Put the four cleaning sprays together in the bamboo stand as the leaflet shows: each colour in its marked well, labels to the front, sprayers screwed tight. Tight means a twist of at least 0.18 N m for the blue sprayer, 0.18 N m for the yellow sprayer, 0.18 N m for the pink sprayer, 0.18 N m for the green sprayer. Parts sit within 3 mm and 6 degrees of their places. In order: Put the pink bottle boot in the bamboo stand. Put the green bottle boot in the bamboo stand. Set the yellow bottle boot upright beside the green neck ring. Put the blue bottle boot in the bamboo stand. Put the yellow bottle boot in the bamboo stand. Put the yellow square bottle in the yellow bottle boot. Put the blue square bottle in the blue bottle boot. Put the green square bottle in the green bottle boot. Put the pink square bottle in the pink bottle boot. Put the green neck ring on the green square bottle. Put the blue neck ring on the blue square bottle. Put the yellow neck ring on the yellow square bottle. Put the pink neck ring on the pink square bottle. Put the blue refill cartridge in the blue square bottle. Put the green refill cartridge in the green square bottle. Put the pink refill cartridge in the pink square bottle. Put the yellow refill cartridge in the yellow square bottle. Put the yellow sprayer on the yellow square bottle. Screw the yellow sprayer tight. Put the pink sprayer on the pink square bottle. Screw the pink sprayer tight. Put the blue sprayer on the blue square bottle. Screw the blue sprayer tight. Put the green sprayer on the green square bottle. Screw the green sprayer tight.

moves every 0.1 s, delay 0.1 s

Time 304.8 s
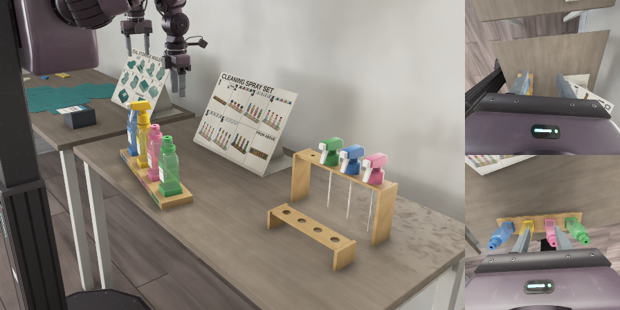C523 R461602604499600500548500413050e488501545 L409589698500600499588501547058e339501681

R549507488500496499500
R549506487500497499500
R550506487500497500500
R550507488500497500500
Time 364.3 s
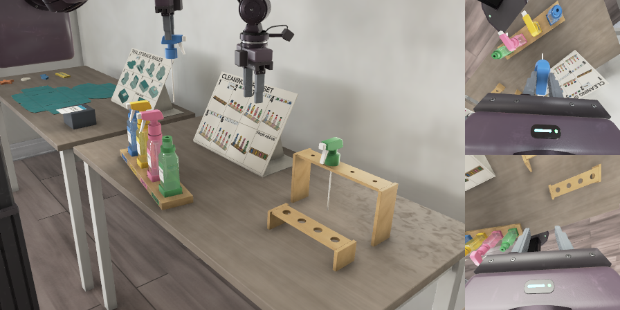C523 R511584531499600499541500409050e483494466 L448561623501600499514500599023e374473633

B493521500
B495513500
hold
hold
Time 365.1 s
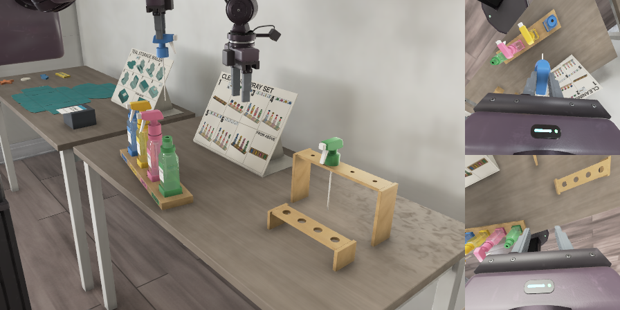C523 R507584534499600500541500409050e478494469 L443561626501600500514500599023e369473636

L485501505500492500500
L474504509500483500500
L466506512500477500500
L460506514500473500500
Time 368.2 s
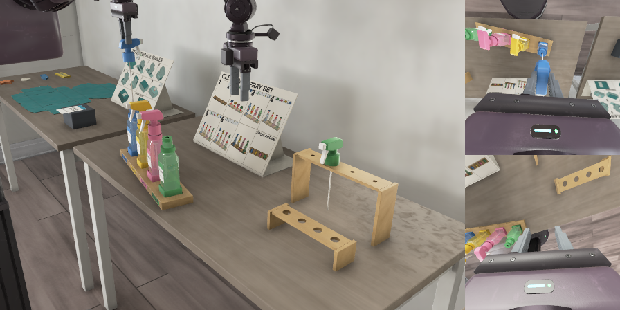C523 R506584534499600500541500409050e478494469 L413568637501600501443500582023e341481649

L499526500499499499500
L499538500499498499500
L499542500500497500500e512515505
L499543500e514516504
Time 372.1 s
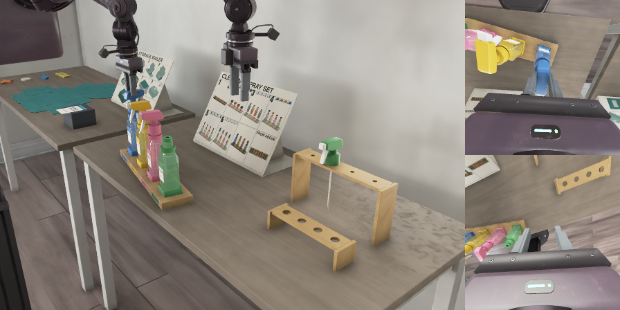C523 R506584534499600500541500409050e478494469 L413611637501600500439501579023e349506654

hold
hold
L499499500500522500500
L499499500500545500500
L499499500500552500500e507491498
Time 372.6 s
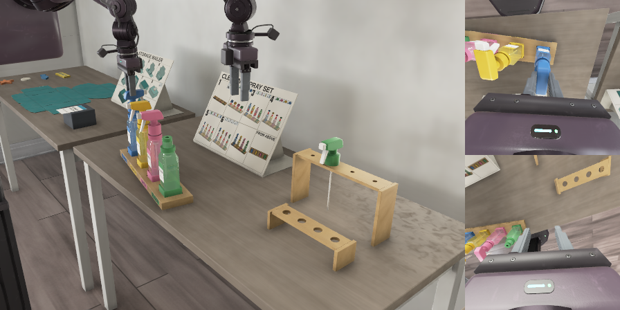C523 R506584534499600500541500409050e478494469 L413611637501600500459501591023e349506654

L499499500500553500500
L499499500500553499500e503496499
L499499500500553499500
L499499500500553500500e505501499
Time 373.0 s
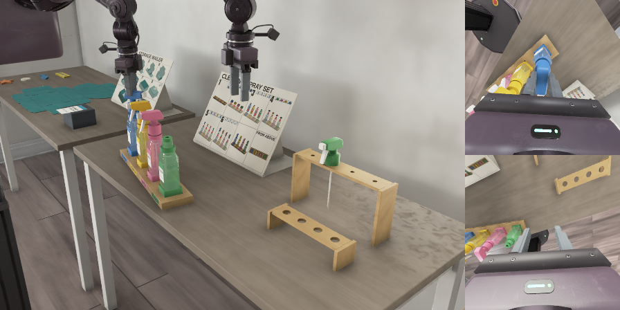C523 R506584534499600500541500409050e478494469 L413611637501600499538501592023e351502653

L499499500500553500500
L499500500500553500500e505500499
L499499499500553500500e503503500
L499499499500553500500
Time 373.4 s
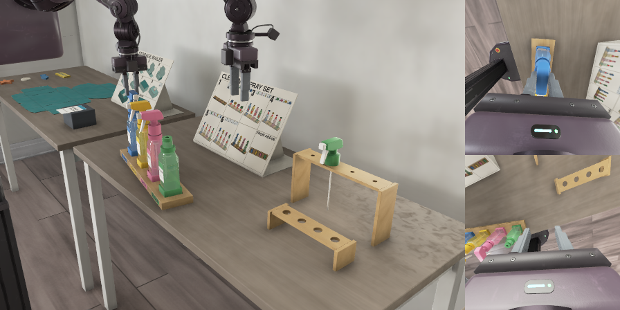C523 R506584534499600500541500409050e478494469 L413611637500600499597501525023e352502653

L499500500500553500500e505501499
L499499500500553500500
L499499499500553500500e505501499
L499499499500553500500
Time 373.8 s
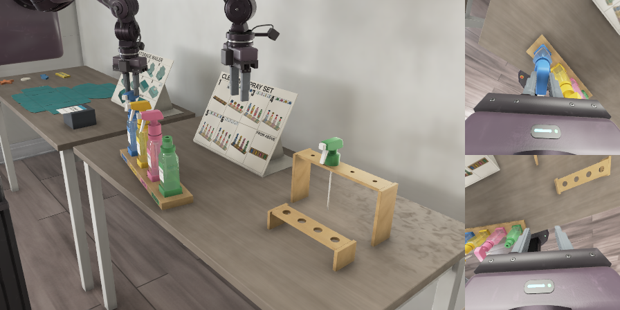C523 R506584534499600500541500409050e478494469 L414611637499600499585501447023e353502653

L499499500500553500500e504498499
L499499499500553500500e502502500
L499499499501553500500
L498499499500553500500e504500499
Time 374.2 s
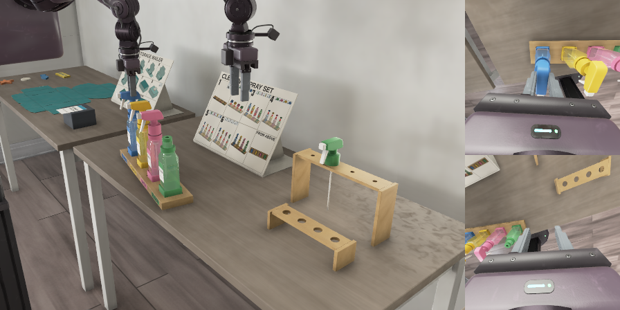C523 R506584534499600500541500409050e478494469 L414612637499600500519500402023e354502652

L498499500500553500500
L498499500500553500500e501503500
L498499499501553500500
L498500499501553500500e502502500
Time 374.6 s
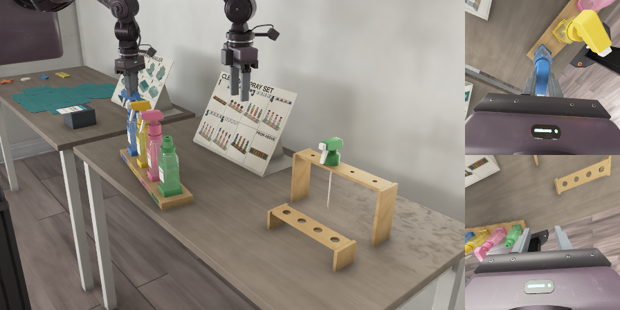C523 R506584534499600500541500409050e478494469 L414612637499600501449500414023e353502653

L498499500500553500500
L498499500500553500500
L498499500500551500500
L499499500500539500500
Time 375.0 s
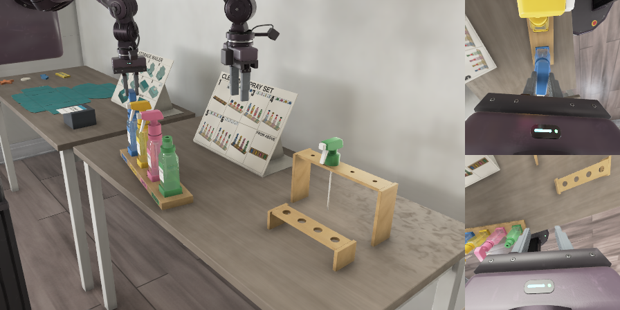C523 R506584534499600500541500409050e478494469 L413612637500600501401500487023e354500652

L499499500501526500500
L499499499501520500500
L498499500500519499500
L499500499500519499500e513481492
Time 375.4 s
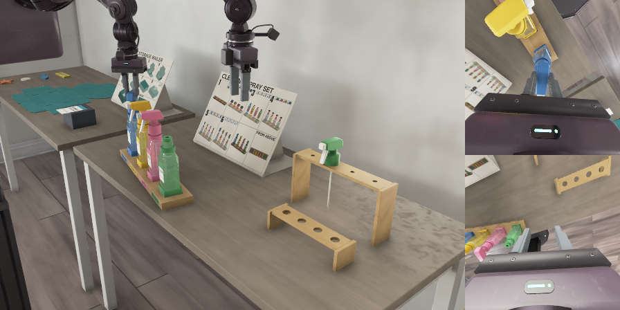C523 R506584534499600500541500409050e478494469 L413612637500600501402500519023e355498652

L499499500500514500500e522470486
L499499500500506500500
hold
hold
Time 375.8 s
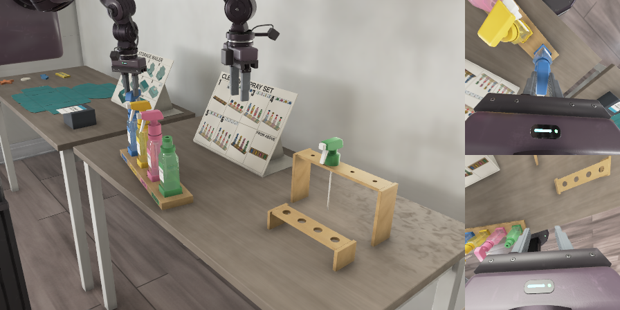C523 R506584534499600500541500409050e478494469 L413612637500600501406500535023e359490648

L498499500500501499500
hold
hold
L499499500500500500525
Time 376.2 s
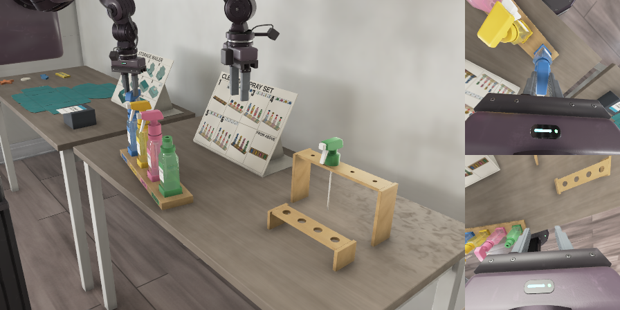C523 R506584534499600500541500409050e478494469 L413612637501600501407500536023e359490648

hold
hold
hold
hold
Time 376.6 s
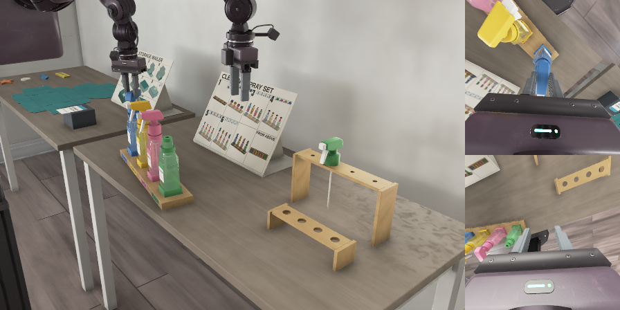C523 R506584534499600500541500409050e478494469 L413612637501600501407500536038e359490648

hold
hold
L499500500
L499492501500496500500
L499477501499490500500e488498503
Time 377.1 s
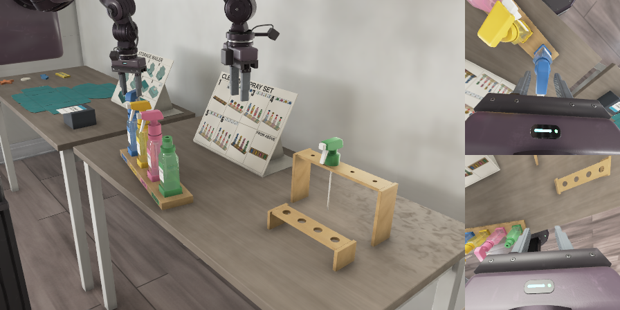C523 R506584534499600500541500409050e478494469 L413610637501600501406500534048e359489648

L499475501499477500500e481508508
L498488501500460500500e488518508
L497498500500450501500e492524508
L498500500500447500500
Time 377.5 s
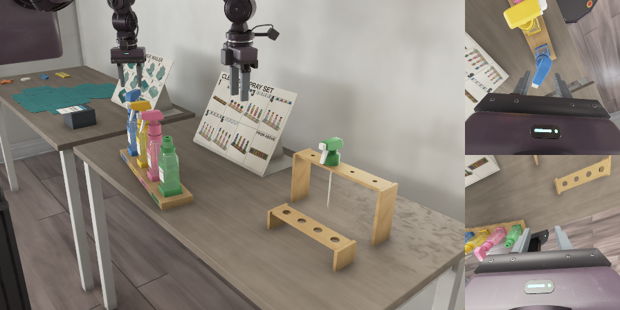C523 R506584534499600500541500409050e478494469 L413604637500600501401500490048e352493651

L499500500500447500500
L499500500500447500500
L499500499500446500500
L499499499500447500500
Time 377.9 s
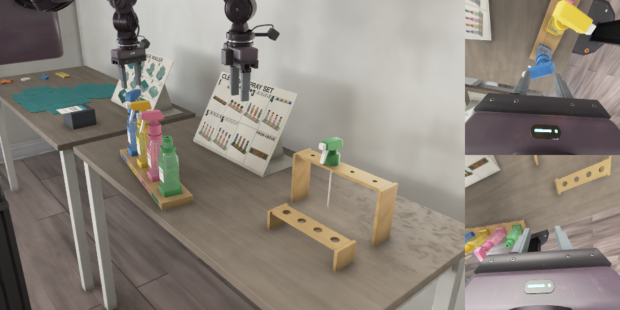C523 R506584534499600500541500409050e478494469 L413604637500600500449500414048e349501653

L498499500500447500500
L498500500500447499500e501503500
L499500500500447499500
L499499499500447500500
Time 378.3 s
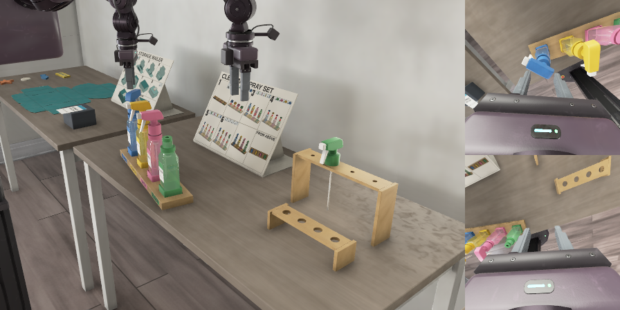C523 R506584534499600500541500409050e478494469 L413604637500600500528500404048e348504654

L498500499500447500500e502507500
L499499500500447500500
L499499500500447500500
L498500500500447500500
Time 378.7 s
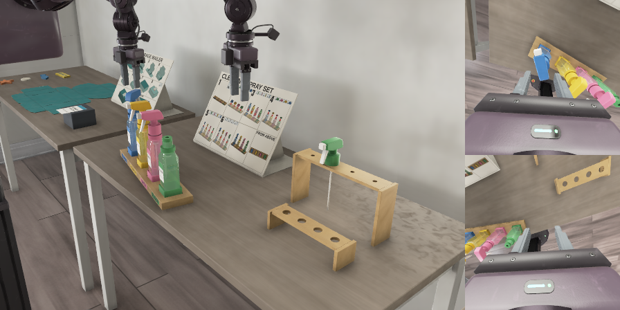C523 R506584534499600500541500409050e478494469 L413604637500600500584500446048e347506654

L498500500500447500500
L499499499500446500500e501506500
L499499499500447500500
L499499499500447500500e503499499
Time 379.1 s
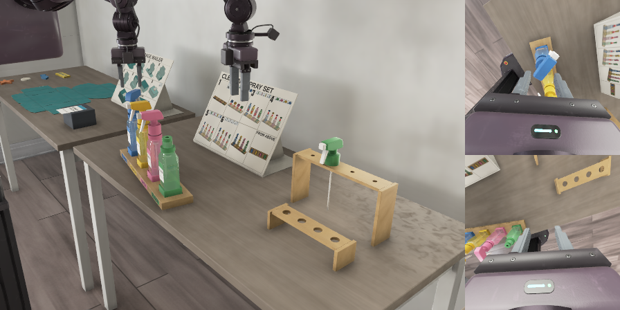C523 R506584534499600500541500409050e478494469 L413604637500600500594500535048e346510654

L498500500500446500500e504495499
L499499500500447500500
L499500499500447500500
L498500499500447500500e502499500
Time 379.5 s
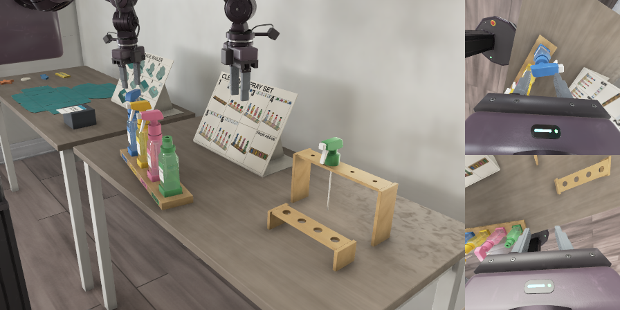C523 R506584534499600500541500409050e478494469 L413604637500600500538500593048e346511654

L498499500500447500500
L499499500500447500500e502502500
L499500500500447500500
L499499500500447500500
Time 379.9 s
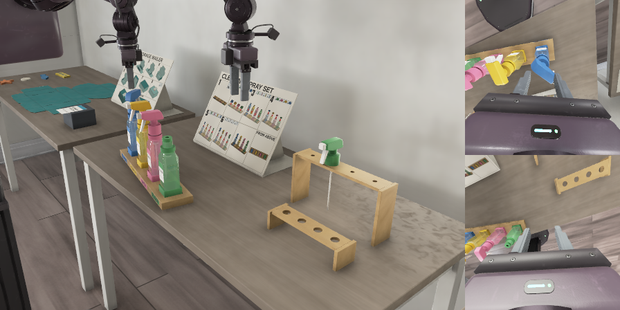C523 R506584534499600500541500409050e478494469 L413604637500600500468500595048e346511654

L498505500500454500500
L499514499500469499500
L499517499500480499500e505508499
L499515500500485500500e506505499
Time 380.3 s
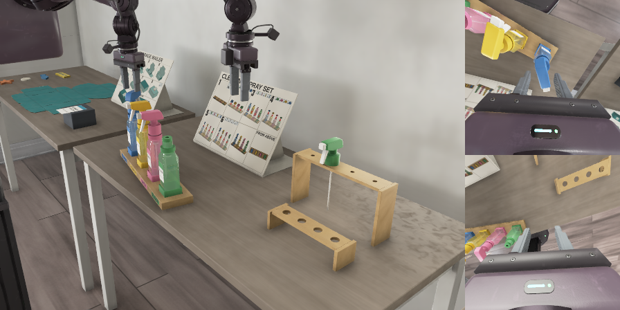C523 R506584534499600500541500409050e478494469 L413609637500600500418500557048e346515654

L499510500500491500500
hold
L498500500500499499500
L498499500
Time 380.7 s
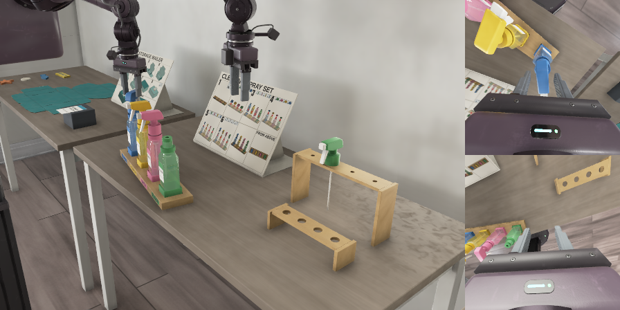C523 R506584534499600500541500409050e478494469 L413612637500600500413500550048e346517654

L498499499500500500500
hold
L499500500500500500460
L499500500500500500460
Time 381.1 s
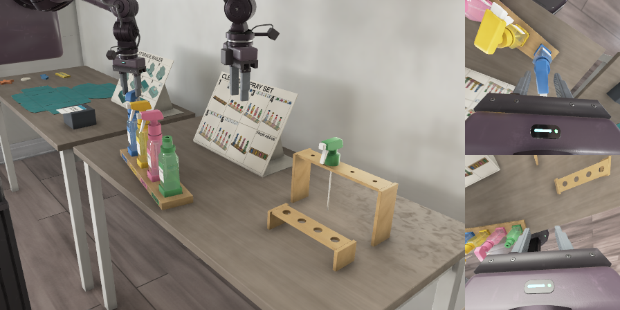C523 R506584534499600500541500409050e478494469 L413612637500600500413500550048e346517654

L499499500500500500460
hold
L499499499500500500465
hold
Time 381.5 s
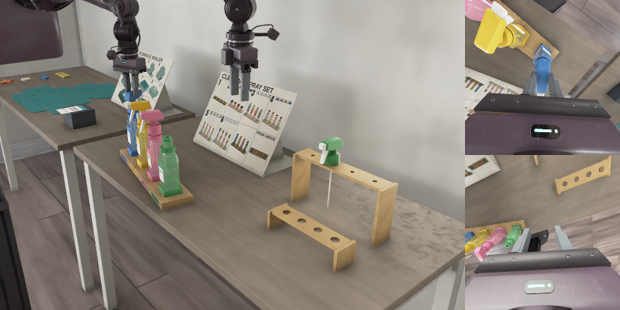C523 R506584534499600500541500409050e478494469 L413612637500600500413500550023e346517654

L498500500500512500500
L498500500500534500500
L498500500500548500500
L499500500500552500500e507491499
